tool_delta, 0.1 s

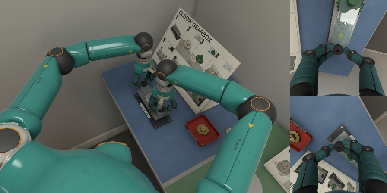R 63 792 508, -1 100 0, -98 -2 22, 20, tips 0 -19 145, 12 17 146, -12 18 146. L -13 791 645, -1 100 0, -76 -1 -64, 21, tips 0 20 145, 12 -18 146, -12 -19 146. Base. Camera 895, -1 81 58, 100 1 0

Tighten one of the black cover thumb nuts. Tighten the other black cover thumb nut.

R500500498500500491506t500496500i500504500m500504500 L500500498500500491506t500504500i500496500m500496500 B500500500
